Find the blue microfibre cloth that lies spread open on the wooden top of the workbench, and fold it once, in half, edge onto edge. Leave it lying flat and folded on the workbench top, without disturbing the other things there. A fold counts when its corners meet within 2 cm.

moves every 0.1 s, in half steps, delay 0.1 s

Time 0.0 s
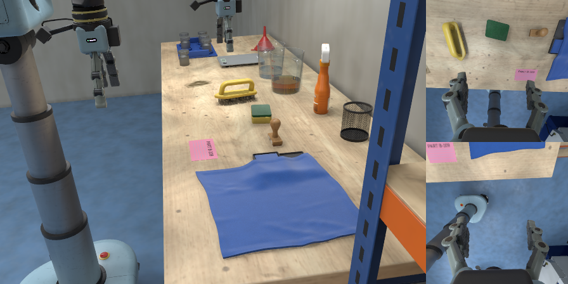C527 R440567436499600499513499401104e379493388 L506572549501600500512500401104e430499570

hold
R515498499502500495500 L501496502
R539496496506498487500e492544501 L501492502
R564494493507496480500e489614511 L502482506
R585496494509496478500 L505472507502500499500e503506501
R598498493509496478500 L506464511504498500500e493528498
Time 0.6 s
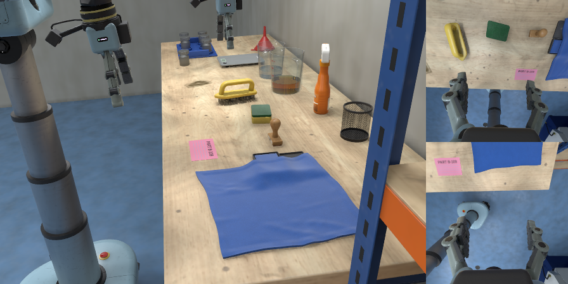C527 R448566435508600503514502401104e378504389 L506570549501600500512500401104e430498570

R601498496507498480500 L505460513e496516500
R600496499505500485500 L504452516503498501500e503490501
R599492501503500490500 L504446516504498500500
R598492504 L504448516
R598492506497500497500 L503450514504500500500
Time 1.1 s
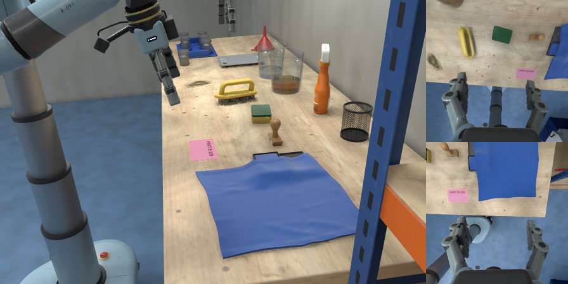C527 R477564434522597511517508402104e391538407 L508557553501600503513503401104e431499570

R593490508494498500500 L500456513e501484502
R581486510492498501500 L500462511503498501500
R564486510492498501500 L497472510e498490501
R547488510493498503500 L498478505502500499500
R526492507494498502500 L497490503
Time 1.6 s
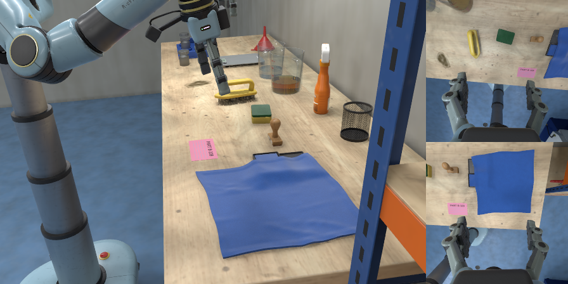C527 R498562436520598509518505402104e416542430 L509548556501600506514505401104e431492571

R510494503 L498496501
R500498500497500499500
hold
hold
hold
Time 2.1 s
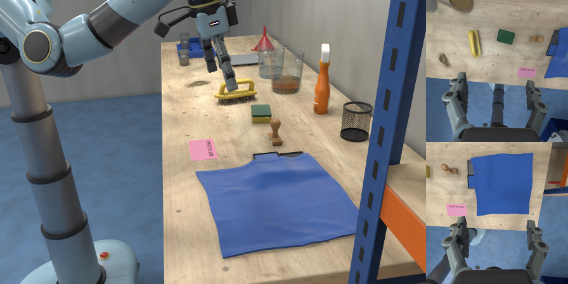C527 R501561437519598506519503402104e420541435 L509546556501600506514506401104e431494571

R500500500
R500504500 L498504501
R500512500e500514500 L498512501e501504502
R498524501e500526500 L498524501e501516502
R498532501e500536500 L500532500e500532500
R500538500e500540500 L500538500e500542500
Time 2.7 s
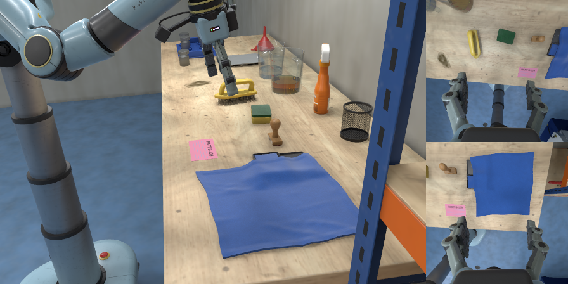C527 R501564436519598506519503402104e420544435 L509549556501600506514506401104e431496571

R499546498e497544499 L498546501e500548500
R498548501e497544499 L498548501e500550500
R498546501e498544501 L498546501e500548500
R500542500e500542500 L500542500e500546500
R500540500e500542500 L500540500e500546500
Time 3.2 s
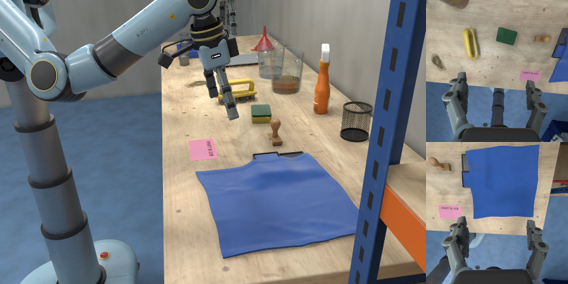C527 R501577436518598506519503402104e419556435 L509562556501600506514506401104e431508571

R500540500e500542500 L498540501e500546500
R498538501e500540500 L498540501e500544500
R498536501e500540500 L498536501e500542500
R498538501e500540500 L497538499e500546500
R500534500e502538499 L497536499e500544500
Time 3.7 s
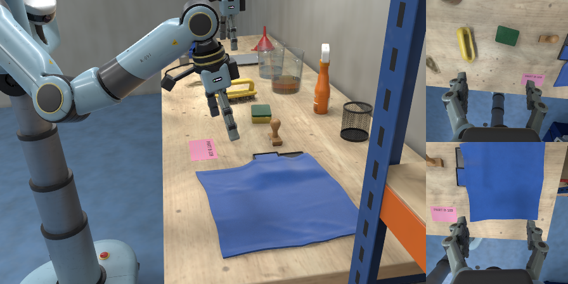C527 R501588436519598506519503402104e419567434 L509573556501600506514506401104e431521571

R500538500e500540500 L498538501e500544500
R498538501e499540498 L498538501e500544500
R498534501e502538499 L498536501e502542499
R499534498e502538499 L498536501e502544499
R500538500e502540499 L498538501e502546499
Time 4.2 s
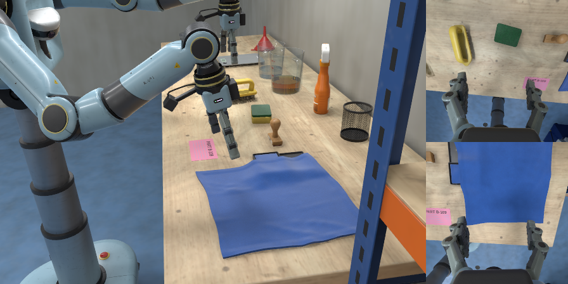C527 R501599437519598506519503402104e419578434 L509584556501600506514506401104e431533571

R498540501e500542500 L498540501e502546499
R498536501e501540497 L500536500e502544499
R498536501e501540497 L498536501e502546499
R500536500e502538499 L498536501e502546499
R500534500e502538499 L498536501e502544499
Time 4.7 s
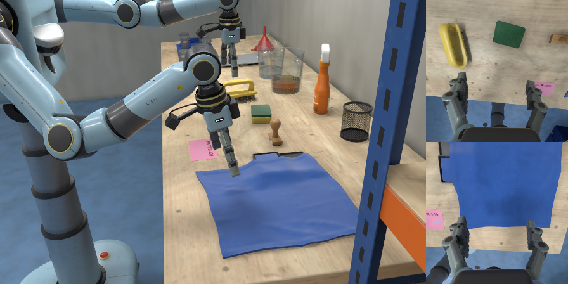C527 R501609436519598506519503402104e420588434 L509594556501600506514506401104e432546571

R498534501e501538497 L497536499e502544499
R498534501e501538497 L497534499e502544499
R499536498e501538497 L498534501e502544499
R499534498e501538497 L500534500e502544499
R498528501e503538497 L498530501e502544499
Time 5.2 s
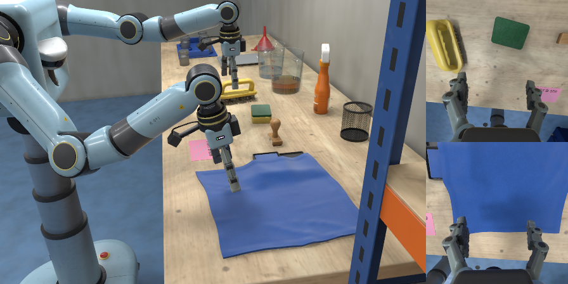C527 R501619436519598506519503402104e420598433 L509604556501600506514506401104e432559570

R498520501e506532498 L498520501e504538499
R498510501e504520499 L498510501e502520499
hold
hold
hold
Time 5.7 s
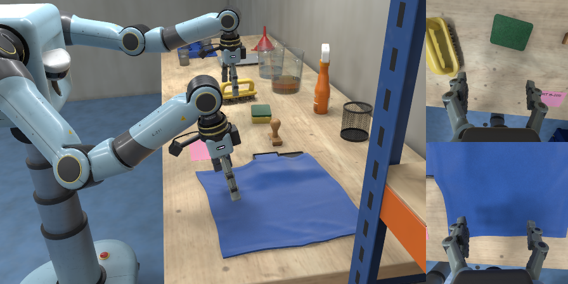C527 R501624436519598506519503402104e420605433 L509609556501600506514506401104e432567570

hold
hold
R500516500499500503500
R500532500498500505500
R500538500498502505500
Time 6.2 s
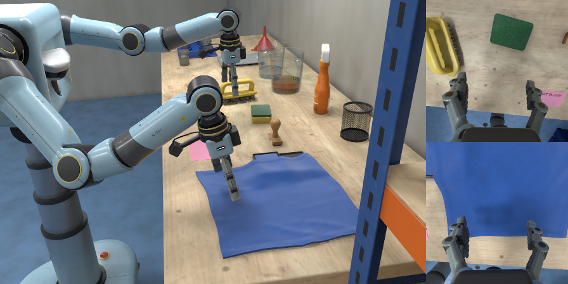C527 R501625436518598506519502402104e420605433 L509609556501600506514506401104e432567570

R500534500497500503500
R498528501
R498522501500500500500
R498520501
R500518500
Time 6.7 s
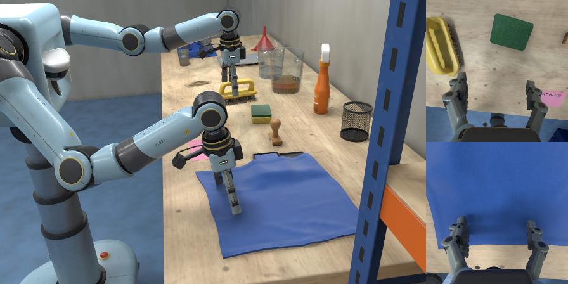C527 R501633436515599504519501402104e419608436 L509609556501600506514506401104e432567570

R500514500
hold
hold
hold
R488510502
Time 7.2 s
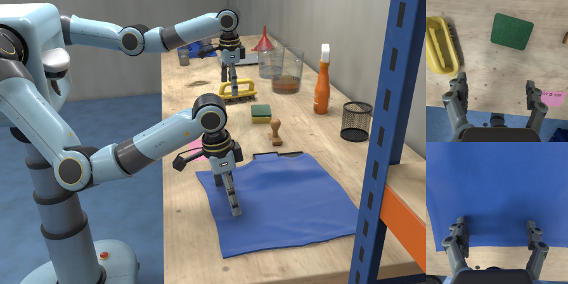C527 R501635436515599504519501402104e419608436 L509609556501600506514506401104e432567570

R478506504500502500500
R463506503501504502500
R453506505503504501500
R448506504500504500500
R446506505500506500500
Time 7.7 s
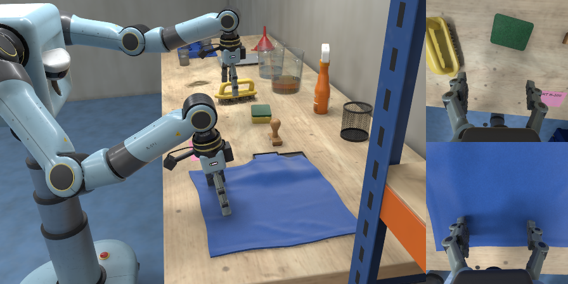C527 R495634437515599504517501401104e414611432 L509609556501600506514506401104e432567570

R449506506
R451508506501504502500
R456508503501504502500
R467506502
R481500501
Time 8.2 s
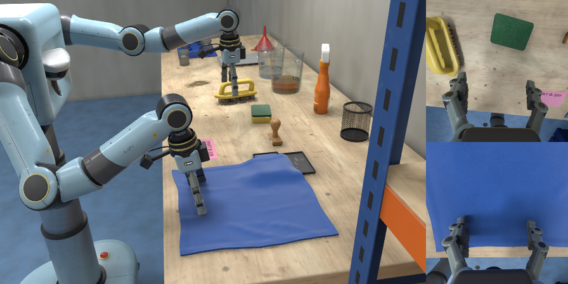C527 R482634439516599503512501401104e403612424 L509609556501600506514506401104e432567570

R492488501
R498470501501500502500
R498456501
R498468501
hold
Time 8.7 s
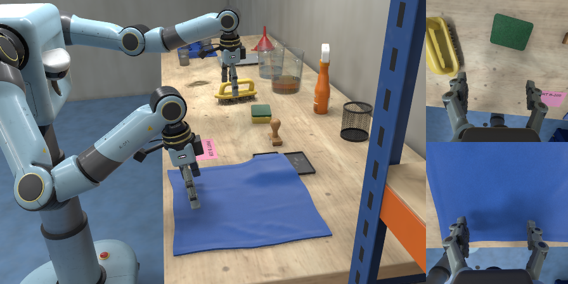C527 R480630439515599503512501401104e403610421 L509609556501600506514506401104e432567570

R500498500
hold
hold
hold
R499494509503494497460
R498488518506484493460
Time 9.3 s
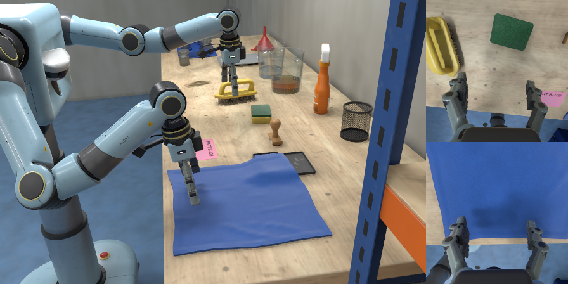C527 R480627439515599503512501401104e404610421 L509609556501600506514506401104e432567570

R499482526507476491460
R497478533507470491462
R496478536505468492500
R496478536506468493500
R492480537506468493500
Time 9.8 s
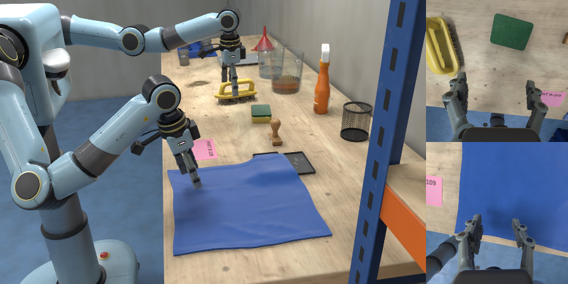C527 R480623445520597512532505405060e403609420 L509609556501600506514506401104e432567570

R488482537504468494500
R485484535504466494500
R483486534504466494500
R478488534505468496500
R475488535505468496500
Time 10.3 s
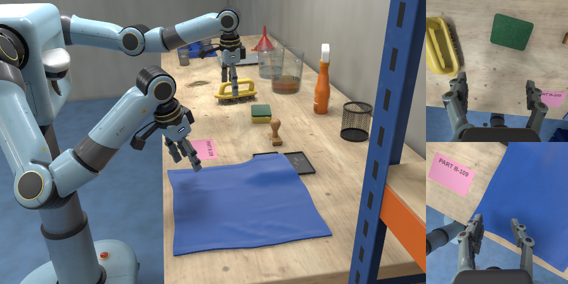C527 R477618456520595523562506422056e404609420 L509609556501600506514506401104e432567570

R476490533505470496500
R478492527505474496500
R482494520503480497500
R486496514503484497500
R492498507
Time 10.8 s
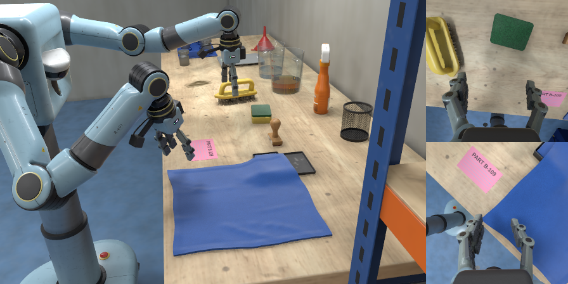C527 R471616464517594531579506439056e403610420 L509609556501600506514506401104e432567570

hold
hold
R503528514499500503500
R505554526
R507562529497500503500
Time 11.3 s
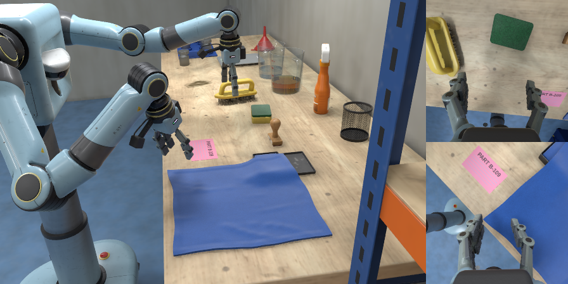C527 R470616465516593533582506444056e402611422 L509609556501600506514506401104e432567570

R507552523
R503538514
R500526504
R498520501
R500518500
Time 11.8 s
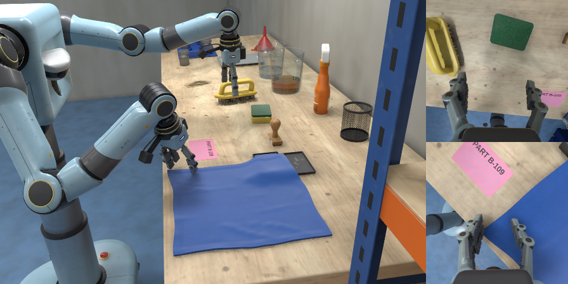C527 R471631471514594532582507444056e400620432 L509609556501600506514506401104e432567570

R500512500
hold
R499512498500500500497 L502500499
R498512501500500500508
R498512501500500500510
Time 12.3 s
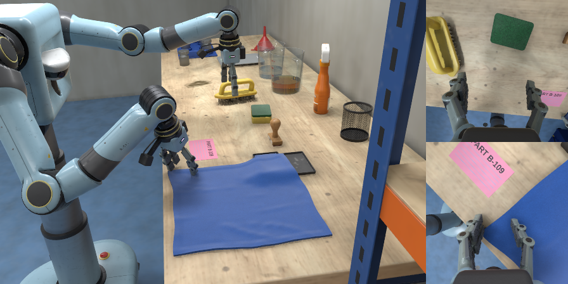C527 R472632471515594531582506444055e399620433 L509609556501600506514506401104e432567570

hold
R500510500501500502490
R499508498501500502490
hold
R500510500500500500496
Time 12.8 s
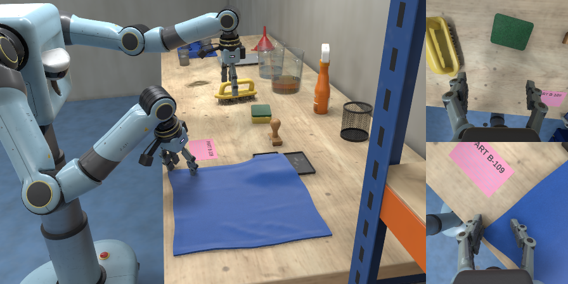C527 R471632471515594531582506444058e399620433 L509609556501600506514506401104e432567570

R500510500500500500490
R507508495500500500490
R515508490500500500490
R518508487500500500490
R520508486500500500490
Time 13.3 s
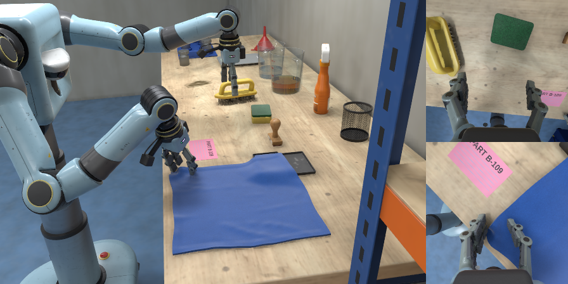C527 R473632470514594532582507444040e400620432 L509609556501600506514506401104e432567570

R518508487499500498490
R515508490499500498490
R508508493499500498490
R505508496499500498490
R503508497499500498490
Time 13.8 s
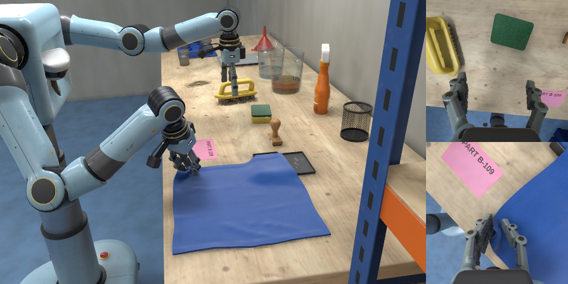C527 R476632468513594532583507444018e402618432 L509609556501600506514506401104e432567570

R501508497499500498493
R501508497499500498495
hold
hold
R520486486500506500500
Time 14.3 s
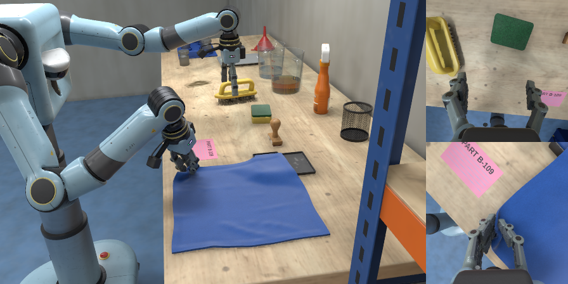C527 R476632467514594532583507444004e402618432 L509609556501600506514506401104e432567570

R541462474500512500500
R559444463502518499490
R566438454504522499500
R572444447504528499500
R572456441503532501500
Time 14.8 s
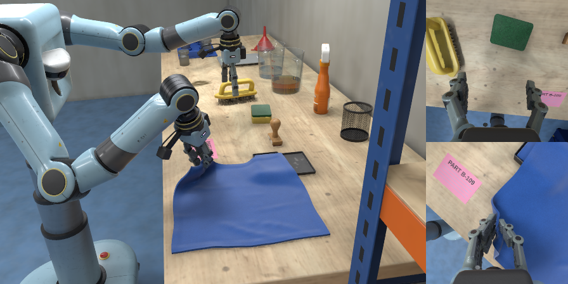C527 R486623461516593532577508436003e412611430 L509609556501600506514506401104e432567570

R560466439502534506500
R545474438501536508500
R527480441502538510500
R515484443502538510500
R505486445504536509500
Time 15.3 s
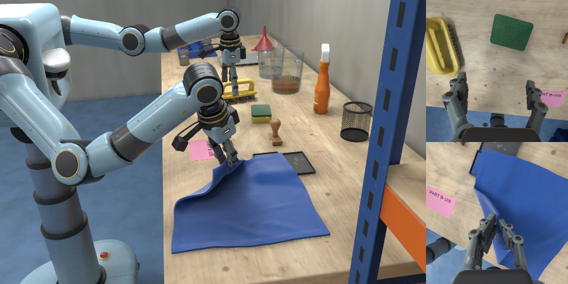C527 R502613443520594529551515415003e422600429 L509609556501600506514506401104e432567570

R497488448504534511500
R492492450507534512500
R491496452507534512500
R489500455507534512500
R488502457505534513500
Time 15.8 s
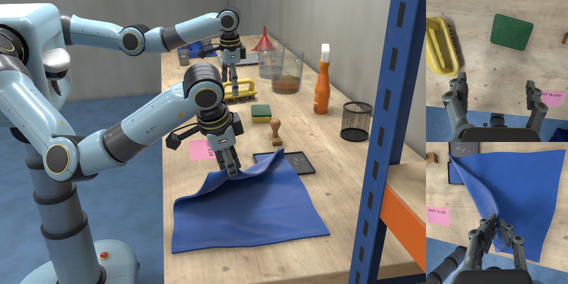C527 R502611430519594527522523405003e421594423 L509609556501600506514506401104e432567570

R487504460506534515500
R485506461507534514500
R483508461507532514500
R480510458507532514500
R476514458509534512500
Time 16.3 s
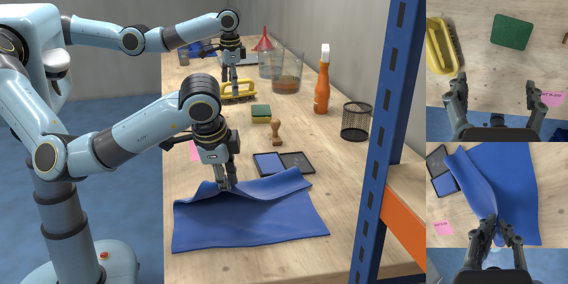C527 R499612419516595527488529405003e419591417 L509609556501600506514506401104e432567570

R470516454509536507500
R461518448508536505500
R454522447510534503500
R455540453508526499500
R458554462506516500500
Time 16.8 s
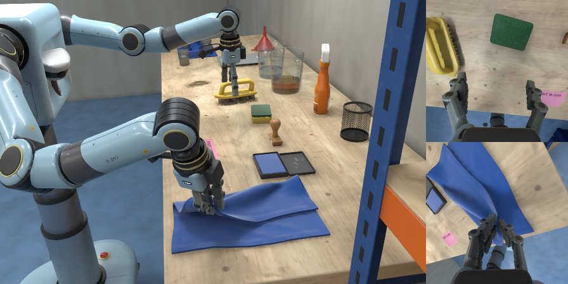C527 R490618405518594530454535418003e406588406 L509609556501600506514506401104e432567570

R471554481504508500500
R487544494500504500500
R496524500
hold
hold
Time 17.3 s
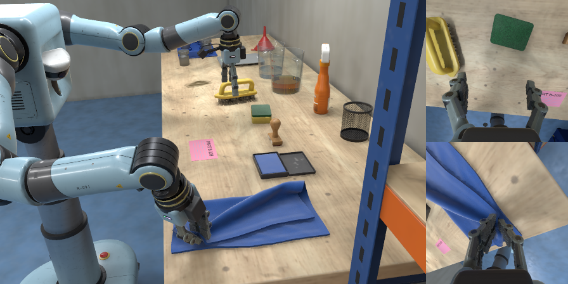C527 R484630400521593530448537423003e395588400 L509609556501600506514506401104e432567570

hold
hold
R498500501502500499537
hold
R500498500500500500500
R500498500
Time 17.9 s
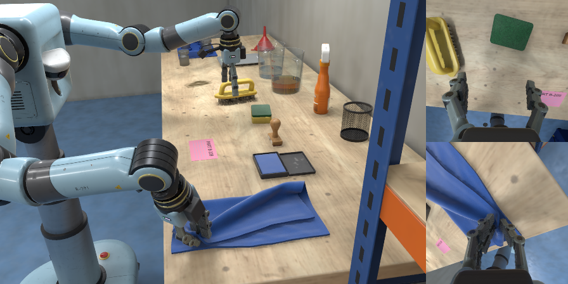C527 R483630400521593531448538423017e394588400 L509609556501600506514506401104e432567570

hold
hold
hold
hold
hold
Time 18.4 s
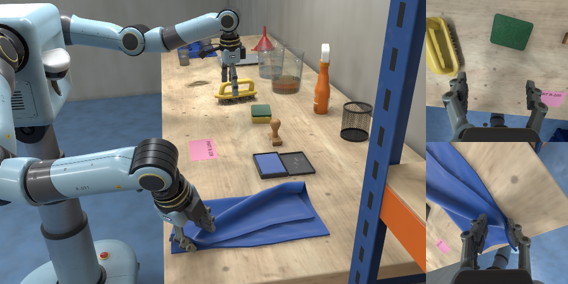C527 R483630400521593531448537423040e395588400 L509609556501600506514506401104e432567570

hold
R492474490500500500506
R484448480
R491422488
R508414505497500499500
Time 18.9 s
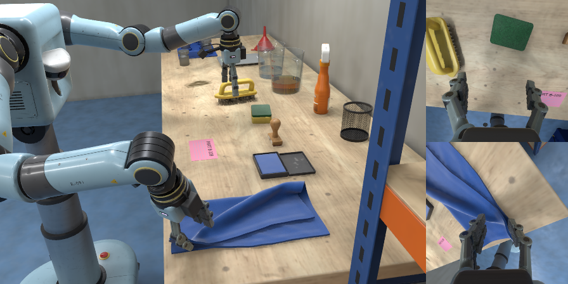C527 R482624398521593531448537423046e393584397 L509609556501600506514506401104e432567570

R544428522490500495500
R574456532484500491500
R594484535479500489500
R601504535474500486500
R601514535471500485500
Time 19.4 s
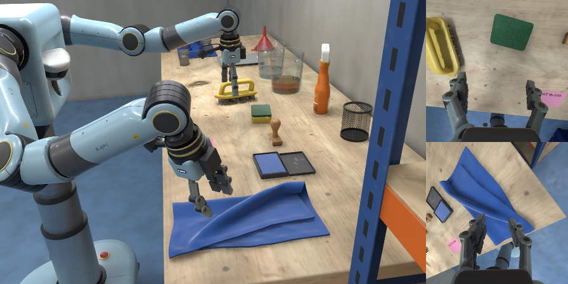C527 R495609402526594521450532420046e409586407 L509609556501600506514506401104e432567570

R601518535470500483500
R599520537468500482500
R596520539468500482500
R587518538468500484500
R577514533471500485500
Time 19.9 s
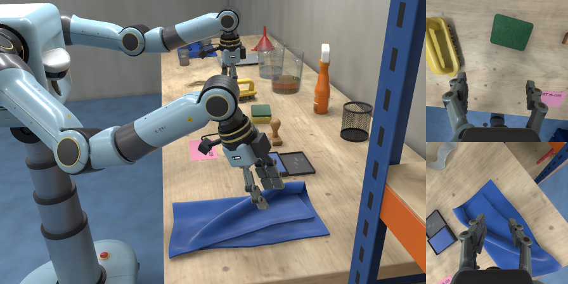C527 R522615411539592496453516413046e428592429 L509609556501600506514506401104e432567570

R560510529478500487500
R540506521483500489500
R520502514
hold
R501498502
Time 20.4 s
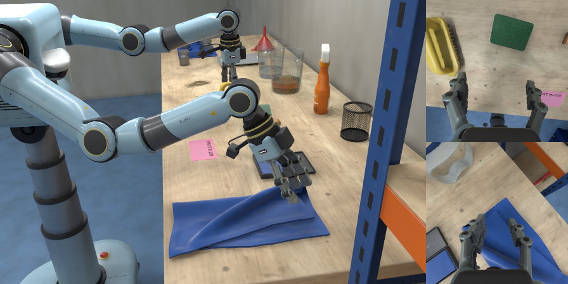C527 R536618417547586480454504411046e435592442 L509609556501600506514506401104e432567570

hold
R502502499
R507520495
R512536493
R514542491
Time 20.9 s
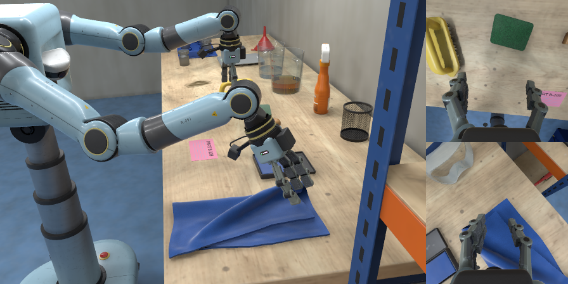C527 R537619417547586480454504411046e435592442 L509609556501600506514506401104e432567570

R512536491
R507530495499500498500
R502522499
R500520500
R498518501
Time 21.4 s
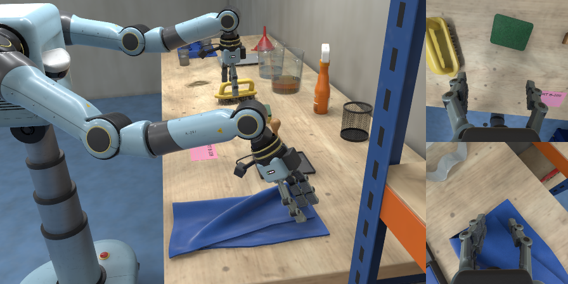C527 R540629415548586480454504411046e436592443 L509609556501600506514506401104e432567570

R498510501
hold
hold
R504506509499500503460
R507504519499500503460
